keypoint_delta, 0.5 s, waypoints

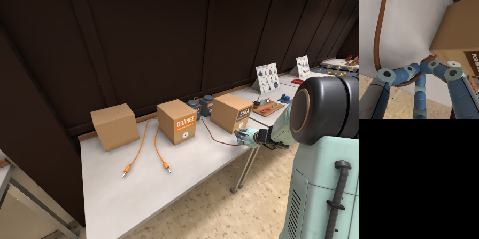R 340 495 559, -12 67 74, 72 -45 53, 3, tips 0 -7 146, 9 4 146, -8 7 148. Base. Camera 564, 0 55 83, 100 0 0

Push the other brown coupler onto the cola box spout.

R590511526468488498452488498t500514492i483492489m520486486 B500500500
